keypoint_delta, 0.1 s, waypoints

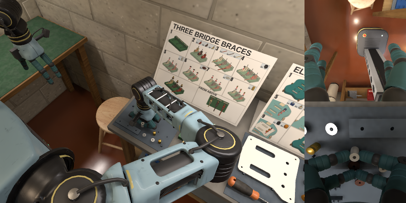R -13 699 398, 0 100 1, -85 0 52, 8, tips 19 -13 108, 19 11 108, -19 6 108, -19 -6 108. L -392 506 500, 0 100 0, 86 0 -52, 112, tips 19 66 131, 19 -66 131, -19 -66 131, -19 66 131. Base. Camera 1553, 2 81 59, 100 -2 0

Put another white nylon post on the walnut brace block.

R499497501495501502509501494t500503499i500496498m500497498r500503498 L500500500501500499501500499 B500500500
